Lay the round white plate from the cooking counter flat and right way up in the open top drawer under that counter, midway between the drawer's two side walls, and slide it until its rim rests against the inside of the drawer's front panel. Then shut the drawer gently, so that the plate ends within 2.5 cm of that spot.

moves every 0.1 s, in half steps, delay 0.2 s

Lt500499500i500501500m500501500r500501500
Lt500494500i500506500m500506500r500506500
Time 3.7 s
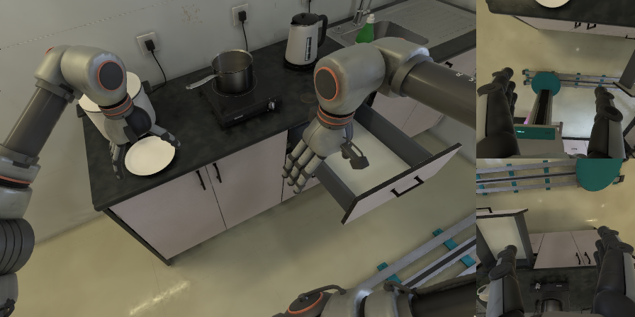C552 R534617331500600500410500456126t500425645i523574647m500574647r477574647e581556262 L433615346500600500590500544126t500576645i523426647m500426647r477426647e390590282

L499500502t500488500i500512500m500512500r500512500
L497502505t500489500i500511500m500511500r500511500e499494497
L493504510503500499500t500491500i500511500m500511500r500511500
L487504516504500500500t500493500i500511500m500511500r500511500
L482508525506502501500t500494500i500511500m500511500r500511500
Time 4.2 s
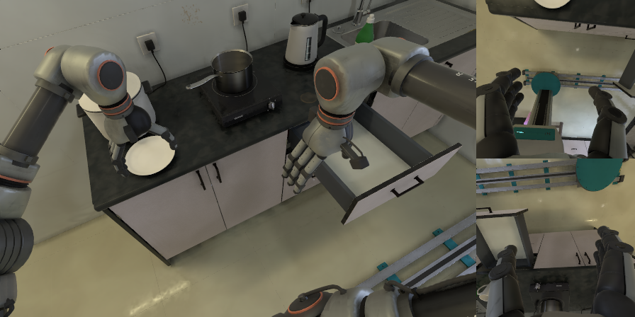C552 R534617331500600500410500456126t500425645i523574647m500574647r477574647e581556262 L433615346500600500590500544108t500564645i523439647m500439647r477439647e390589282

L477512535509502500500t500494500i500511500m500511500r500511500
L470516543510502498500t500493500i500511500m500511500r500511500
L466522552513502498500t500492499i500511500m500511500r500511500
L463530557516502500500t500491499i500511500m500511500r500511500
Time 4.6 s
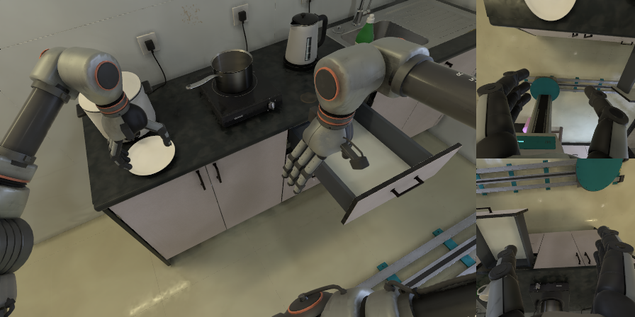C552 R534617330500600500410500456126t500425645i523574647m500574647r477574647e581556262 L428618353500600506590497543088t500557646i523452647m500452647r477452647e389590282

L460534558518502500500t500490500i500512500m500512500r500512500
L459538560518502500500t500490500i500512500m500512500r500512500
L456540561519502499500t500490500i500512500m500512500r500512500
L458542557519502499500t500490500i500507500m500507500r500507500
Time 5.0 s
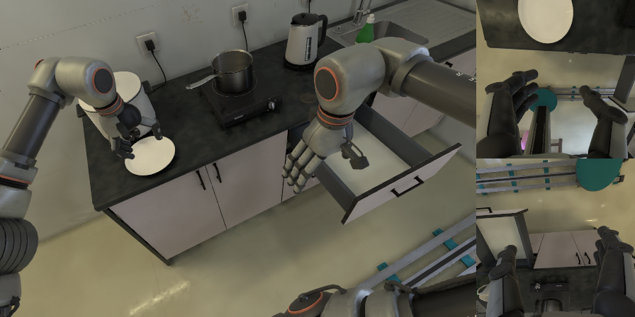C552 R534617330500600500410500456126t500425645i523574647m500574647r477574647e581556262 L420624366501599516591492541064t500548645i523466647m500466647r477466647e388594284

L462544554519502499500t500489500i500506500m500506500r500506500
L466548552519502499500t500488500i500505500m500505500r500505500
L467548548519502499500t500488500
L472550544519502499500t500498499
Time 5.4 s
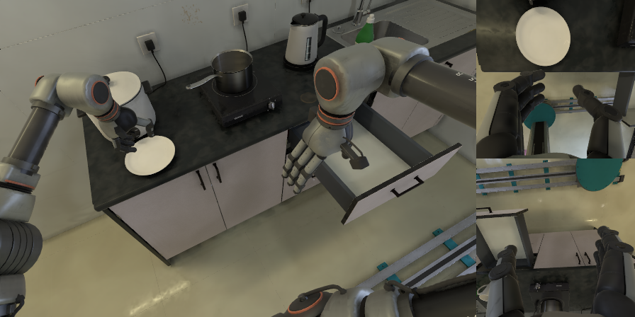C552 R534617331500600500410500456126t500425645i523574647m500574647r477574647e581556262 L411634379503596529591486538043t500536645i523475647m500475647r477475647e384600285

L476552541519504499500t500491497i500505498m500505498r500505498
L477552540521504500500t500496500i500500499m500500499r500500499
L478552538519502499500t500496500i500499500m500499500r500499500
L478552536519502499500t500500501i500499501m500499501r500499501
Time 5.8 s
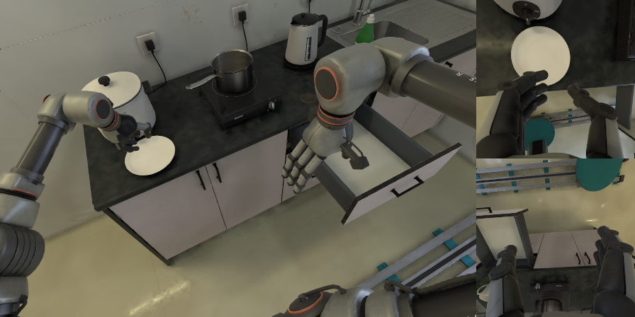C552 R534617331500600500410500456126t500425645i523574647m500574647r477574647e581556262 L405645389504591542592480534029t500527644i523480646m500480646r477480646e379608286

L481548531518502500500t500492497i500504499m500504499r500504499
L485546524516502500500t500498500i500499500m500499500r500499500
L485542519517502498500
L490538515514502499500
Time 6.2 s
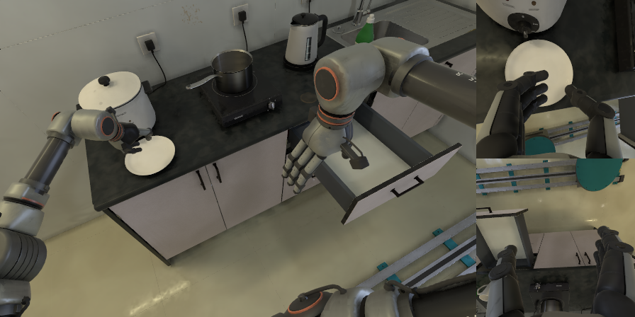C552 R534617331500600500410500456126t500425645i523574647m500574647r477574647e581556262 L400656396505585553593476529024t500523644i523481646m500481646r477481646e374616286

L492530511512502499500t500501501
L494524508509502500500
L495516504507502499500
L499512502
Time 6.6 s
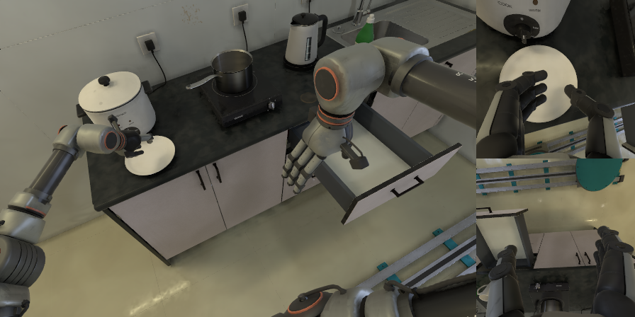C552 R534617331500600500410500456126t500425645i523574647m500574647r477574647e581556262 L398663399507579561593473525028t500524645i523478646m500478646r477478646e369622285

L499506502503500499500
hold
hold
L500500500t500501500i500499500m500499500r500499500
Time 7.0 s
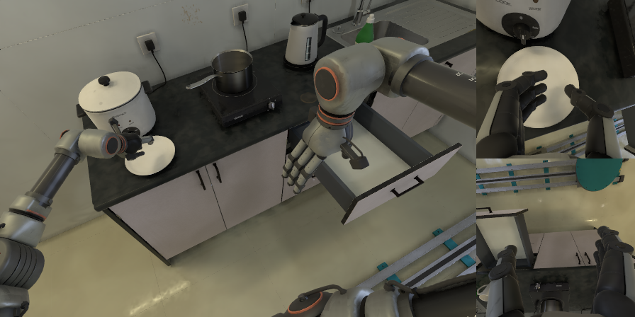C552 R534617331500600500410500456126t500425645i523574647m500574647r477574647e581556262 L398665400508577563593471524028t500524645i523478646m500478646r477478646e367624284

Lt500506500i500493500m500493500r500493500
L504500502t500512500i500488500m500488500r500488500
L507500504t500516500i500484500m500484500r500484500
L512502504t500519500i500482500m500482500r500482500
L514502508t500519500i500482500m500482500r500482500
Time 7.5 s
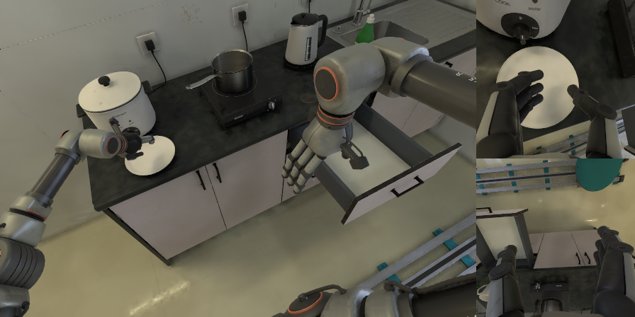C552 R534617330500600500410500456126t500425645i523574647m500574647r477574647e581556262 L398665400508577563593471524043t500531645i523470646m500470646r477470646e368624284

L518502509t500520500i500482500m500482500r500482500
L520506509t500519500i500482500m500482500r500482500
L518508509t500518500i500484500m500484500r500484500
L518510509t500513500i500488500m500488500r500488500
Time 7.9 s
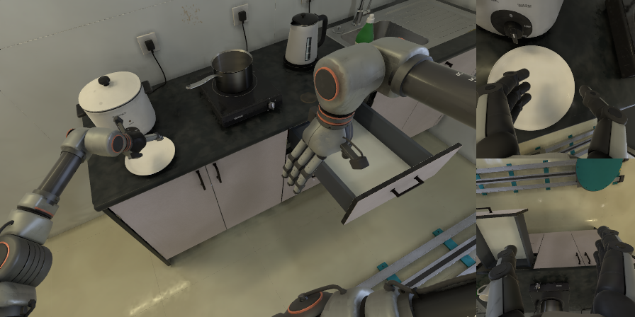C552 R534617331500600500410500456126t500425645i523574647m500574647r477574647e581556262 L402666402508577563593471524087t500553646i523448647m500448647r477448647e371624285

L517512507t500510499
L513514505
L511516506t500502500
L509518505t500501500
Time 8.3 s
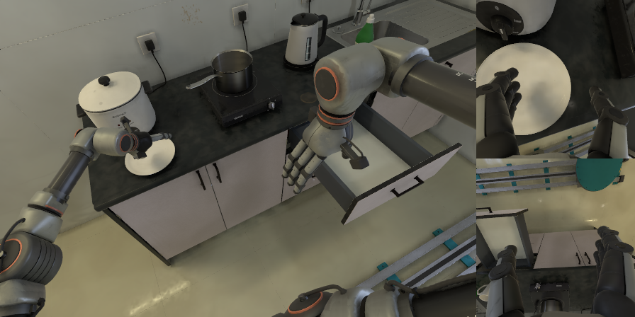C552 R534617331500600500410500456126t500425645i523574647m500574647r477574647e581555262 L405668404508577563593471524117t500568645i523433647m500433647r477433647e376626287

L507518504
L505518503
L504516502
L502514501
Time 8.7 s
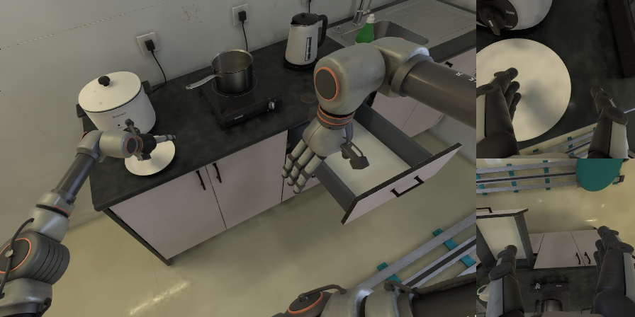C552 R534617331500600500410500456126t500425645i523574647m500574647r477574647e581556262 L407672405508577563593471524119t500569645i523433647m500433647r477433647e378628288

L502514501
L503510499
L503508499
L500508500
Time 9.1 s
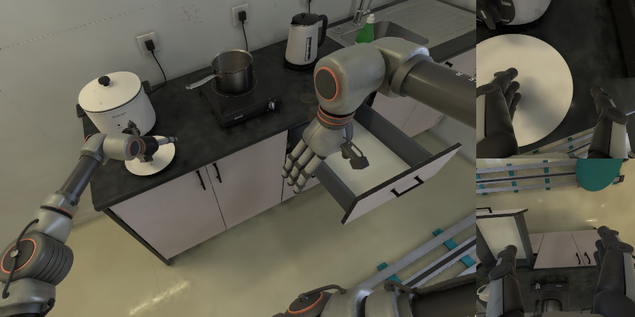C552 R534617330500600500410500456126t500425645i523574647m500574647r477574647e581556262 L408675405508577563593471524119t500570645i523433647m500433647r477432647e379629288

L500510500
hold
hold
hold
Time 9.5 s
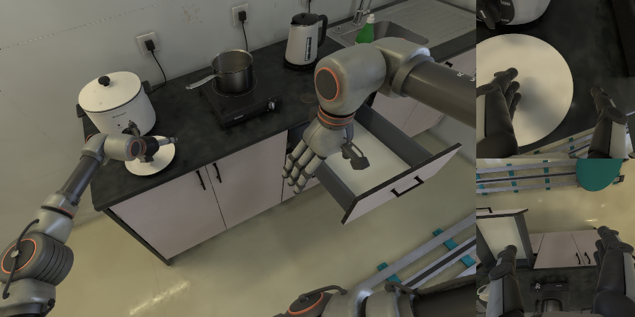C552 R534617330500600500410500456126t500425645i523574647m500574647r477574647e581555262 L408675405507577563593473523119t500570645i523433647m500433647r477433647e380629288

L498510499
hold
L498510495
L498510487
L496510482r500498499
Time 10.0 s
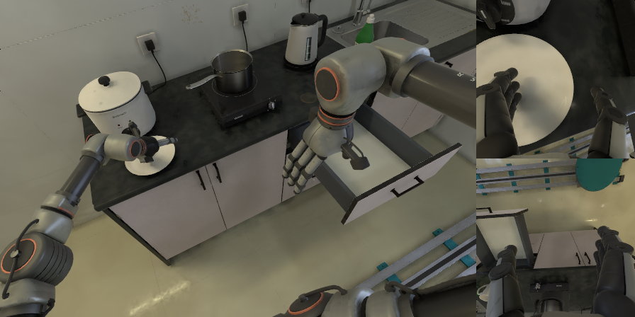C552 R534617330500600500410500456126t500425645i523574647m500574647r477574647e581556262 L408676405507577563593473523119t500570645i523433647m500433647r477434647e379629288

L494510477
L493510471r500496499
L490510468r500495499
L488510467r500494499
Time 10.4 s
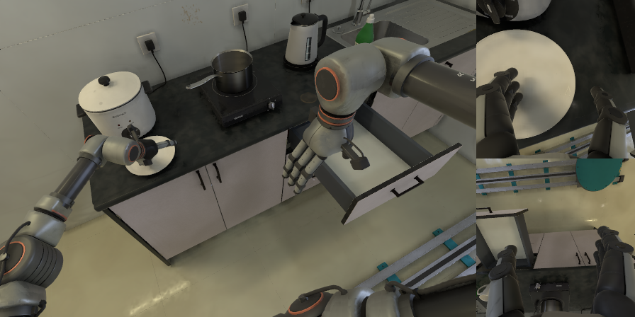C552 R534617330500600500410500456126t500425645i523574647m500574647r477574647e581556262 L407676401507577563593473523119t500570645i523433647m500433647r477436647e373629286

L488510467r500493499
L490510468r500492498
L492510468r500492498
L491506466r500492498
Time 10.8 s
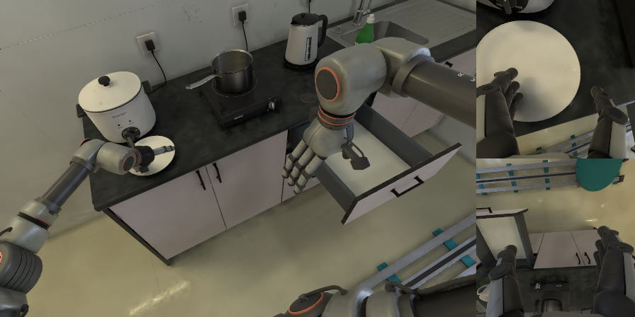C552 R534617330500600500410500456126t500425645i523574647m500574647r477574647e581556262 L405676394507577564593473523119t500570645i523433647m500433647r477436647e364627282

L489504465r500492498
L490504468
L491504470r500492497
L492504477
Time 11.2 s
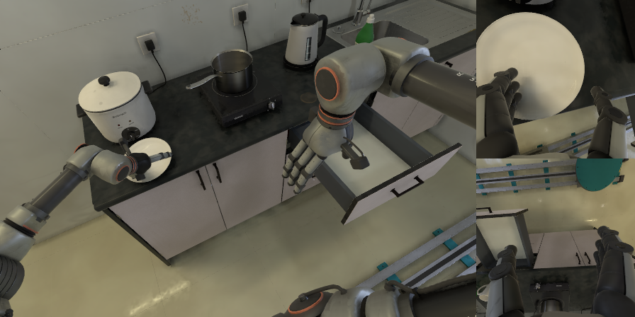C552 R534617330500600500410500456126t500425645i523574647m500574647r477574647e581556262 L404676387507577564593472523119t500570645i523433647m500433647r477434647e356626278

L495504484
L496506491
L497506494r500495498
L497506496
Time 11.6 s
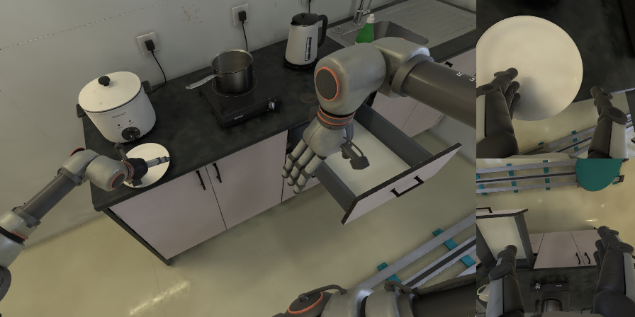C552 R534617330500600500410500456126t500425645i523574647m500574647r477574647e581556262 L403676382507577564593472523119t500570645i523433647m500433647r477431646e352625276

hold
hold
Lr500496499
hold
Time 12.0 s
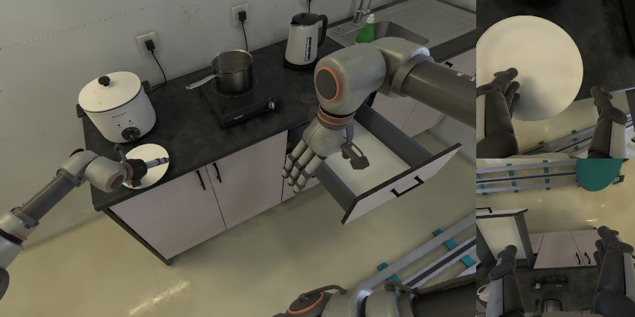C552 R534617330500600500410500456126t500425645i523574647m500574647r477574647e581556262 L403676381507577563593472523119t500570645i523433647m500433647r477431646e352624275

L499504497
L498504495r500497500
L497504489
L497504485
L497502480r500497499
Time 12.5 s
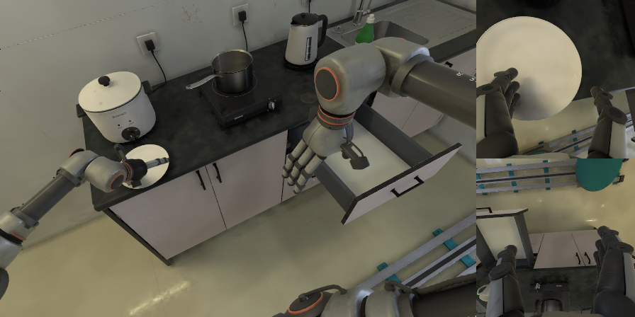C552 R534617330500600500410500456126t500425645i523574647m500574647r477574647e581556262 L403676381507577563593472523119t500570645i523433647m500433647r477431646e351624275

L495504479
L493504478
L493504478
L494504481
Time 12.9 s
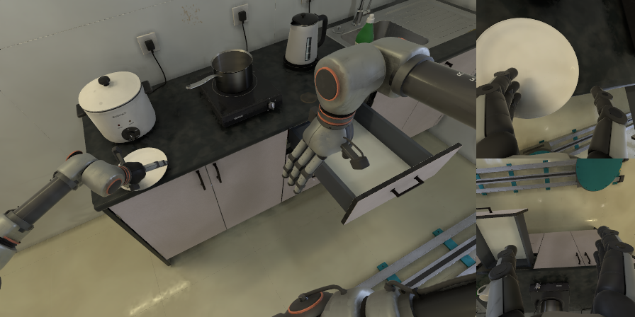C552 R534617330500600500410500456126t500425645i523574647m500574647r477574647e581556262 L402675377507577563593472523119t500570645i523433647m500433647r477433647e349623273

L495504484
L497504489
Lr500495498
L499504497
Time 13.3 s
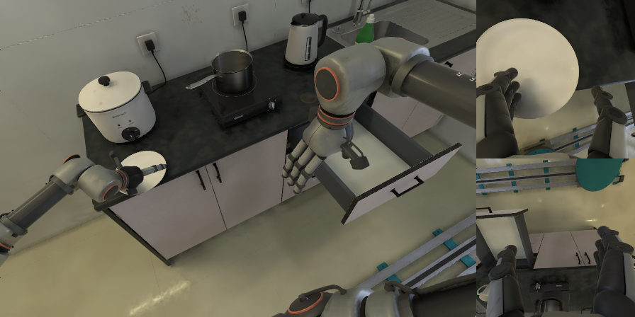C552 R534617330500600500410500456126t500425645i523574647m500574647r477574647e581556262 L401675373507577563593472523119t500570645i523433647m500433647r477433647e346623271

hold
hold
hold
hold
